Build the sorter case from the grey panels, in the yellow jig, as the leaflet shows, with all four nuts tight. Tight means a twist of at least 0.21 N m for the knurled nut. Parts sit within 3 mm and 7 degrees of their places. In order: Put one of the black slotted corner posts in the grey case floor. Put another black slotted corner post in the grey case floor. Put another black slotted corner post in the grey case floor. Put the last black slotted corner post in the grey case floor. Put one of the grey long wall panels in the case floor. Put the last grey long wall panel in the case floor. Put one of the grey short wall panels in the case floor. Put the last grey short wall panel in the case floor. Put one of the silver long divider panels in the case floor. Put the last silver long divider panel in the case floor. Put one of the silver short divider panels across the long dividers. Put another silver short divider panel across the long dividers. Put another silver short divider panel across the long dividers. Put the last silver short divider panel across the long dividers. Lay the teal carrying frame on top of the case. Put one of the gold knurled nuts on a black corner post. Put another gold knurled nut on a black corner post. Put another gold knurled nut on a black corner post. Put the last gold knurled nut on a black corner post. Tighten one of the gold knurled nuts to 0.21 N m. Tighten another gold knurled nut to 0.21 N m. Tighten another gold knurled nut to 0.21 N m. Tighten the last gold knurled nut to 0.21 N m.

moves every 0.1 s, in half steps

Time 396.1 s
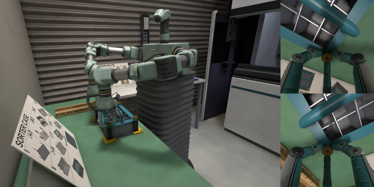C519 R429595473500600500451500413029t500478646i519511646m480511646e418509537 L458595419499600500600501500027t500522646i519489646m482489646e526523401

Rt500504500i496498500m504498500 Lt500496500i497502500m501500500
Rt500508498i490495497m510495497 Lt500498501i498501501m498499501
Rt500512495i483491491m515491492 Lt500496500
Rt500516492i479488487m520488487 Lt500498499i497502498m504503498
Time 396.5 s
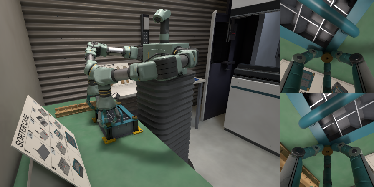C519 R429595473500600500451500413022t500482646i517510646m484510646e418509537 L458595419499600500600501500026t500519646i518489646m480489647e526523401

Lt500491496i489507494m513508494
Li489507494m513508494
L501498502t500491496i488507494m513507494
L502498503t500489495i486508493m514508493
Lt500487494i483510491m517509491
L502498503
hold
Li484510491
hold
R502498503500524500500 L501498502500524500500
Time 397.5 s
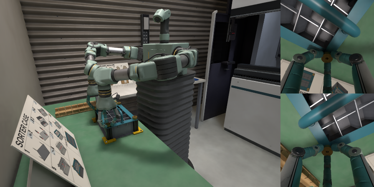C519 R429595473500600500451500413021t500482645i516509646m484509645e418509537 L458596419499600500600501500021t500518646i516491645m483491645e526524401

R504496502500568500500 L501498502500568500500
R504496502500608500500 L501498502500610500500
R503496501500632500500 L501498502500634500500
R503498501500642500500t500517491i477488486m521486486 L501498502500644500500
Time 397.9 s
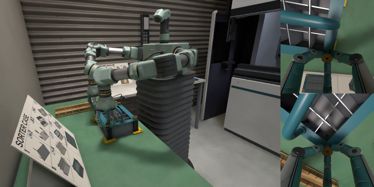C519 R430595473500600500416500445021t500482645i517509646m484510645e418511537 L458596419500600500588500453021t500518646i516490645m483491645e525521402

R503498501500646500500t500518490i476487484m523485484e497528502 L503498501500646500500t500485492i482512489m520509489
R503498501500646500500 L503498501500648500500t500483491i480513487m522510487
R503496501500646500500m523486485 L503498501500648500500t500481490i478514485m524512485
R503496501500646500500 L501498502500648500500m524512485
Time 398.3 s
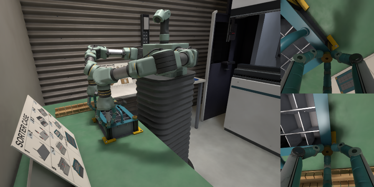C519 R430595472501600500403501523021t500482645i516509645m485510645e417515538 L458596419500600501526501403021t500517645i516491645m484491645e524518402

R503496501500646500500 L502498503500648500500
R503498501501646502500 L504498502500648500500
R503498501501646502500 L501498502500648500500
R503498501500646500500e497538502 L503498501500648500500
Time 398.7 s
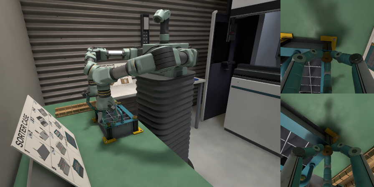C519 R430596472500600500451500587021t500483645i516509645m485510645e417518539 L458596420501600500446501416021t500517645i516491645m484492645e523516403

R503498501500646500500 L501496502500646500500
R502498499500646500500 L501496502500646500500
R502498499500646500500 L501498502500648500500
R502498499500636500500i476487485m522484485 L503496501501648502500
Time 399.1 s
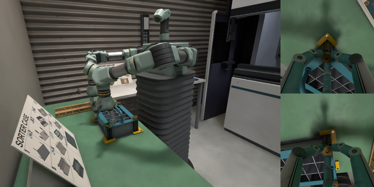C519 R429596471500600500530500596021t500483645i516510645m485510645e416524540 L458596420501600500402501482020t500517645i517490645m484491645e522513404

R502498499500618500500 L501496502501648502500
R502498499500602500500 L500496500500648500500
R502498499501592502500 L500496500500648500500
R502498499501586502500 L502496499500648500500i478516485m525511485
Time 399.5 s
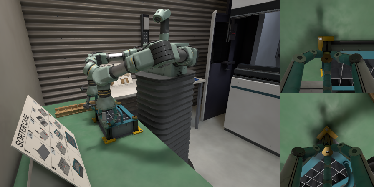C519 R429596472500600500580500560021t500482645i516510645m485510645e416528541 L458596420501600499420501560020t500517645i516490645m484491645e522511405

R502498499500586500500 L502496499501648502500
R502498499500584500500 L502496499501638502500
R500496500500586500500 L500496500500620500500
R501498502500586500500 L500496500500602500500
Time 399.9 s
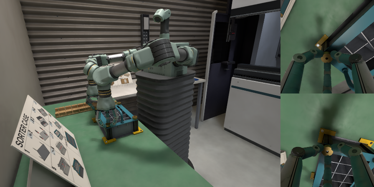C519 R429596472500600500599500516021t500482645i516510645m485510645e416531541 L458596420500600500486500599020t500517645i517491645m484491645e522510405

R501498502498586501500t500515492i479489487m518485487 L500496500498592501500
R501498502500586500500t500513494i482491490m514486490 L500496500501588502500
R501496502500586500500t500515493i479489488m516485488 L500496500501586502500
R501496502500586500500t500517491i477488486m519483486 L500496500500586500500
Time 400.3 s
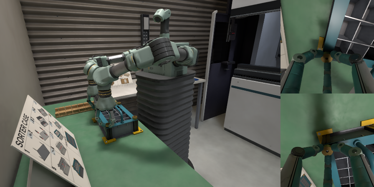C519 R429596472500600500595500469021t500482645i516509645m486511645e417534541 L458596419500600500536500593020t500517645i517491645m484491645e522509405

R499498503500586500500t500519490i476488485m520482485 L501496502498586501500
R500498504500576500500m519482485 L501496502498578501500
R500498504500560500500i475489485 L501496502500560500500
R501498502500490500500m517480486 L502496503500490500500
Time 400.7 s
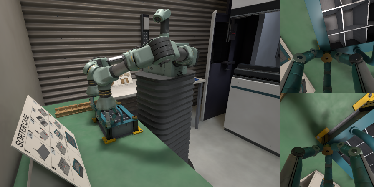C519 R428596472500600500573500432020t500482645i517508645m488512645e417538542 L458596419499600500572500569020t500517645i517491645m484491645e522508405

hold
Lt501482490i477514485m524510486
hold
Lt501482490i475512485m521513486
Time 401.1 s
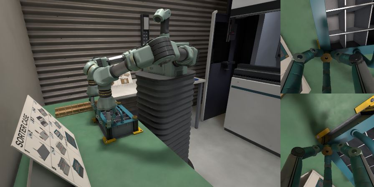C519 R429596472500600500581500441020t500482645i516509645m486510645e417536541 L459596419500600500563500577021t500517645i519492645m486489645e522508405

R501498502498502501500
R499498503498512501500m518480485
R499498503500522500500 Lt501482490i474512485
R499498503500530500500
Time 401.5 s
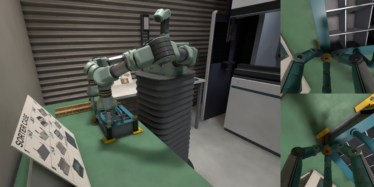C519 R429596472500600500578500438020t500482645i516509645m486510645e417537542 L458596419500600500563500578020t500517645i518492645m486490645e522508405

R499496503500532500500
R499496503500534500500
R499498503500534500500m516478485 Lt501482490i474511484m521514486
R499498503500530500500 Lt501482490
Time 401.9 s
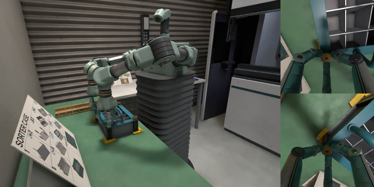C519 R429596472500600500566500425020t500482645i516508645m487511645e417538541 L458596419500600500563500578020t500517645i518492645m486490645e522508405

R501498502500522500500 Lt501482490
R501498502500516500500 Lt501482490
R499498503500514500500t501519490i475491485m515477485 Lt502482490
R501498502500500500500 Lt502482490
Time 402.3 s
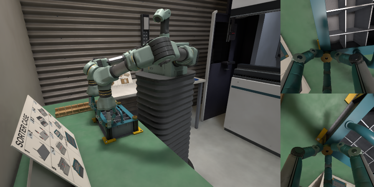C519 R429596472500600500558500419020t500481646i517508645m487511645e417539541 L458596419500600500563500578020t500517645i518491645m485491645e522508405

Lt502482490i474512484
Rt501519490m514476486 Lt502482490m521513486
Lt502482490
Lt502482490
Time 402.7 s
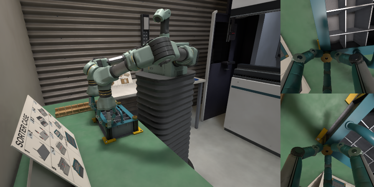C519 R429596472500600500560500420020t500481646i516508645m487510645e417539541 L458596419500600500563500578020t500517645i517491645m485491645e522508405

Lt502482490
R499498503500508500500 L501498502t502483490i474512484
R499498503500516500500 Lt502483491
R500498504500524500500t501520489i476491486m514476485 Lt502483491i473512484
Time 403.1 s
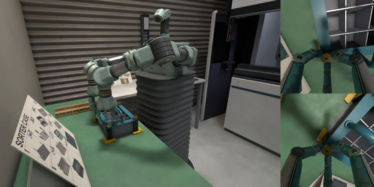C519 R429596472500600501557501418020t500481646i516509645m487510645e418539541 L458596419499600500563501578020t500517645i517491645m485491645e522508405

R500498504500530500500 Lt502483491
R500498504500532500500 Lt502489495i480508490m514508493
R499498503500532500500t501520489m513475485 Lt502489495
R499498503498526501500 Lt502487494i479509489m516508492
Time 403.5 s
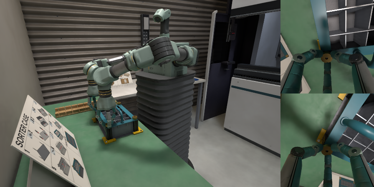C519 R429596472500600501543501410020t500481646i516509645m487510645e418540541 L458596419499600500563500578021t500517645i517490645m484491645e522508405

Lt502488494i481509490m515508492
Lt502488494
Lt502488494
Rt501518490i475488485m515497493 Lt502488494
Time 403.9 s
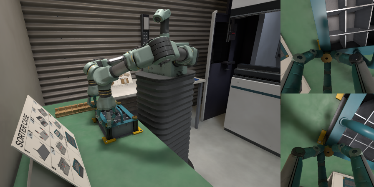C519 R429596473500600500539500408018t500484644i515512645m490488636e418541542 L458596419500600499563501578021t500517645i517490645m484491646e522508405

Rt501516492i477485485m514509498 Lt502486493i478510488m518509490
R502498499500500500500 Lt502484492i476512486m520510488
Lt502484492
Rt501515491i476484484m515508496 Lt502485492
Rt501515492 Lt502485492
Rt501512494i481486488m512505497 Lt501488494i480510489m516508491
Rt500505498i492494496m504501499 L503496501500490500500t501495498i492504497m507503497
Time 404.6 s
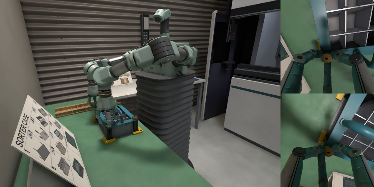C519 R428596473500600501539501408017t500485644i515512645m491489637e418540542 L458596419500600500563501578021t500517645i517490645m484491645e522508405

Rt500499500i501500500m499500500 L503494501500476500500t500501500i501500500m499500500
Rt500498500i502501500m498501500 L503494501500444500500t500502500i502499500m498499500
Rt500497500i502502500m497502501 L503494501500410500500t500503500i502498500m497499500
Rt500497500i503502500m496503502 L503494501500384500500t500504500i502498500m497498500
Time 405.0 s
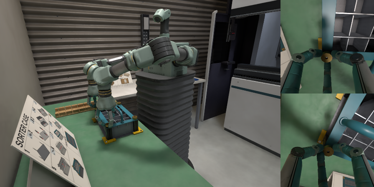C519 R428596473500600501539501408022t500482645i518513646m489488636e418540542 L458595419500600500541500591026t500520646i519489646m482490646e522508405

Rt500491500i508504500m485512506 L503496501500372500500t500509500i506496500m494496500
Rt500490501i507502500m482521509 L503496501500368500500i506496500
Rt500493501m482529509 L502498499500368500500t500506501i504498501m495497501
Ri502499501m491518506 L502496499498366501500
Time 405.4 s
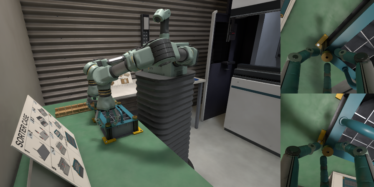C519 R429596473500600500539500408041t500472646i525516646m474507644e418541542 L458595419500600500471500596040t500528646i525485646m476487646e522510404

Rt500499501m500508502 L503496501498366501500
L503496501498366501500
Rm504499500 L503498501500366500500
L501498502500366500500
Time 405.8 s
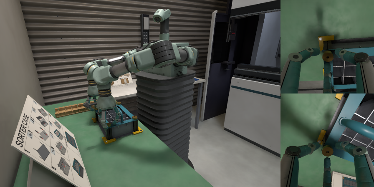C519 R429596473500600500539500408044t500471647i525515647m473515647e418541542 L459595419500600499413501550042t500529647i525486647m475486647e523511404

L501500502500368500500
L501500502500368500500
L503500501500372500500
L503500501498404501500
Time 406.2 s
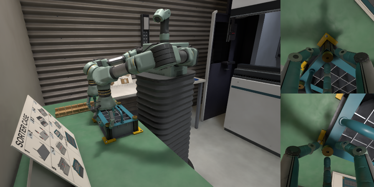C519 R429596473500600500539500408043t500471647i525515647m474515647e418541542 L458595419501600500402501478042t500529647i525486647m475486647e523514403

L503498501498444501500
hold
hold
hold
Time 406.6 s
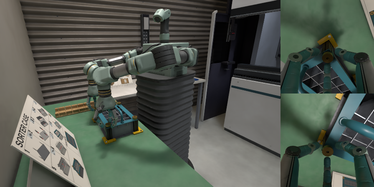C519 R429596473500600500539500408043t500471647i525515647m474515647e418541542 L458595419500600500411500455042t500529647i525486647m475486647e524514403

hold
L503498501t500492500i493504500m507504500
Lt500497499i496502499m503501499
Lt500491497i488507495m512506496
Lt500495500i495503500m505502500
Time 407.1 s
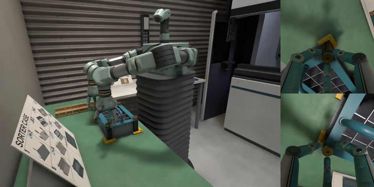C519 R429596473500600500539500408043t500471647i525515647m474515647e418541542 L458596419500600500411500455031t500524646i519489646m480488646e524514403

Lt500497501m502501501
Lt500503501i503498502m498499501
Lt500494497i492504495m509506495
Lt500486493i482510489m519511489
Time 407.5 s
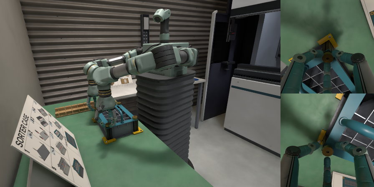C519 R429596473500600500539500408043t500471647i525515647m474515647e418541542 L458596419501600500411500455023t500520645i516491645m483490645e524514403

Lt500478489i474515483m527516483
L501498502t500485494i482510491m520511490
Lt500488495i484508492m518510491
Lt500488495
Lm518511490
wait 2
L502498503500512500500
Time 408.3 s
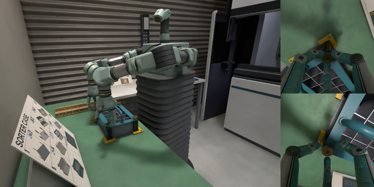C519 R429596473500600500539500408043t500471647i525515647m474515647e418541542 L458596419500600500411500455021t500519645i515492645m483490646e524514403

L501498502500536500500
L501498502500560500500t500486494i482509490m520511489
L501498502500574500500t500484492i481511488m523512486
L502498503500580500500t500482491i480513487m527512484
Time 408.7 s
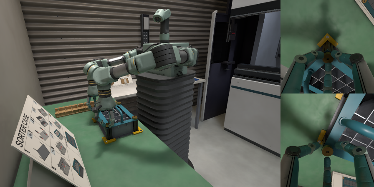C519 R429596473500600500539500408043t500471647i525514647m474515647e418541542 L458596419500600499401500485021t500519646i512490645m481492646e523514403

L502498503500584500500t500481490i480515486m529512483
L501498502500500500500m530511482
L503496501i481518485m529508483
hold
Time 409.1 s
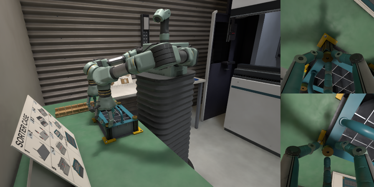C519 R429596473500600500539500408043t500471647i525515647m474515647e418541542 L458596420500600500400500494020t500519645i514490645m483493645e523513403

hold
Li478518484m527508484
hold
L502498496500506500500
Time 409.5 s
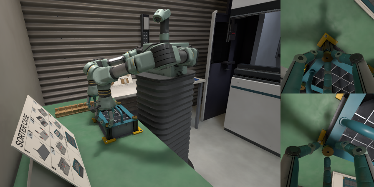C519 R429596473500600500539500408043t500471647i526515647m474515647e418541542 L458596420500600500400500491020t500519645i515490646m484493645e523513403

L502498496500516500500
L502498496498526501500
L502496496498532501500i479519484m527507484
L503496498498534501500
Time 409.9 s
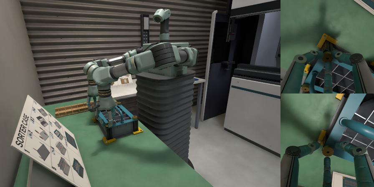C519 R429596473500600500539500408043t500471647i525515647m474515647e418541542 L458596420500600499400500504020t500519645i514489645m483494645e523513403

L503496498500534500500i480520484m529505484
L502496496500534500500
L502496496500534500500i481522484m530503484
L502496496500530500500
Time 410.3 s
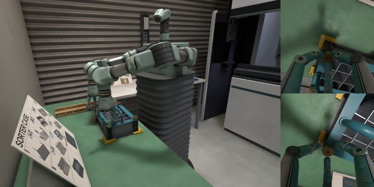C519 R428596473500600500539500408043t500471647i526515647m474515647e418541542 L458596420500600499403501522020t500518645i513489645m483495645e523513404

L502496496501524502500i481523484m530501484
L502496496501518502500
L502496496500516500500i482524484m531500484
L503498501500496500500
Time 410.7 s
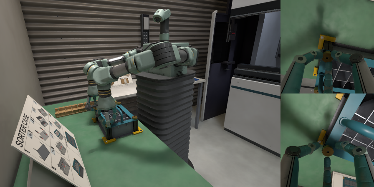C519 R429596473500600500539500408043t500471647i525515647m474515647e418541542 L458596420500600500405500531020t500518645i513488645m483495645e523512403

Li483525484m531499484
hold
Lt499482491m531498484
hold
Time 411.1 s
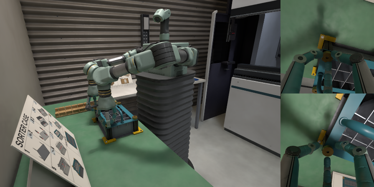C519 R429596473500600500539500408043t500471647i525514647m474515647e418541542 L458596420500600500404500527020t500518645i515489646m484494645e523513404

L502498499500506500500
L502498499500514500500t499482491i481525483m530498484
L503498498500522500500
L503498498500526500500
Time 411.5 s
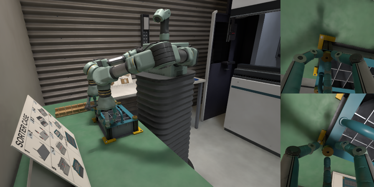C519 R429596473500600500539500408043t500471647i525515647m474515647e418541542 L458596420501600500406501533020t500518645i516490646m485493645e523512404

L503496498498528501500
L501496497498530501500
L502498499500530500500
L502498499500530500500
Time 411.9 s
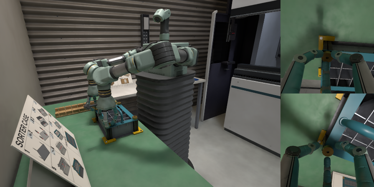C519 R429596473500600500539500408043t500471647i525514647m474515647e418541542 L458596419501600499411501547021t500519646i516491646m493484643e523512404

L502498499500526500500i479525481m526504486
Li476513484m505521492
Lt500483491i474505486m498516499
Lt500488494i482495494m493510503
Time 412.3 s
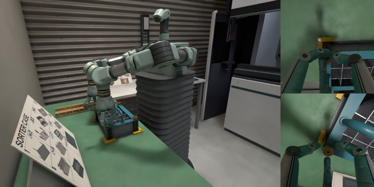C519 R428596473500600500539500408043t500471647i526515647m474515647e418540542 L457595420500600499416500555008t500513644i511508639m508494634e522512404

Lt500491496i485493497m491507505
Lt500493497i488491500m490504507
L504498500500500500500t500494498i490490502m489503507
Lm491502506
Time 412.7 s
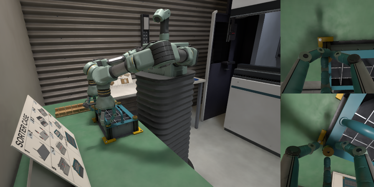C519 R428596473500600500539500408043t500471647i525515647m474515647e418541542 L457595420500600499416500555008t500515646i513508641m504496637e522511404

Lt500492497i489491500m493503505
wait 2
Li490494499m495500504
L507504500t500500498i497491501m488496506
Lt500510500i508485504m478490508
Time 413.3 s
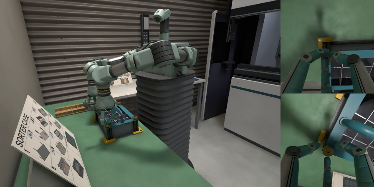C519 R428596473500600500539500408043t500471647i525515647m474515647e418541542 L457595420499600499416500555007t500515646i513506643m502495638e522511404

Lt500516500i515481504m472487508
Lt500515501i517481504m471487508
Li512485502m471488508
Lt500502500i504493500m470488508
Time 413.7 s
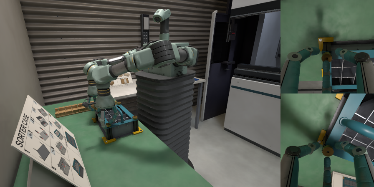C519 R429596473500600500539500408043t500471647i525514647m474515647e418541542 L457594419499600499416500555037t500531647i528485647m487490641e522511404

Li499498500m469488508
Lm469488507
Lm470488507
Lm488495503
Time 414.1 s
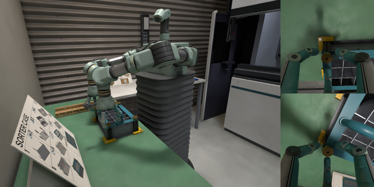C519 R429596473500600500539500408043t500471647i525514647m474515647e418541542 L458595419500600500416501555057t500530647i526484647m457479648e522512404

Lm510503500
Lm516506499
Lm514506498
hold
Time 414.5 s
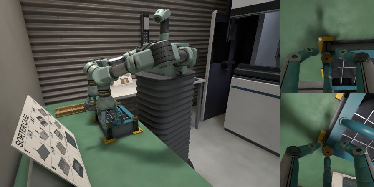C519 R429596473500600500539500408043t500471647i525515647m474515647e418541542 L458596419500600499416501555047t500530647i526484647m471484647e522512404

L504498500
L508496498
L510496497m501500500
hold
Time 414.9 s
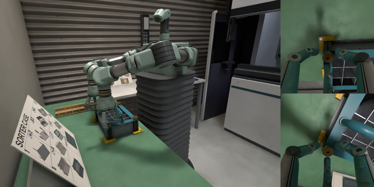C519 R429596473500600500539500408043t500471647i525515647m474515647e418541542 L459595419500600499416500555046t500530647i526484647m473485647e523511404

hold
hold
L499498503501500502500
L496498505
hold
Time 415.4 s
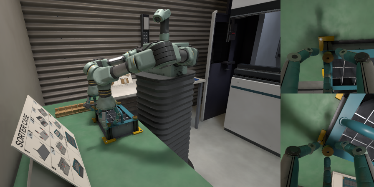C519 R429596473500600500539500408043t500471647i525515647m474515647e418541542 L458595419499600500416500555045t500530647i526484647m473485647e523512403

hold
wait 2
Lt500491500i493505500m507504500
Lt500488500i490506500m510506500
Lt500489500i490506500m510506500
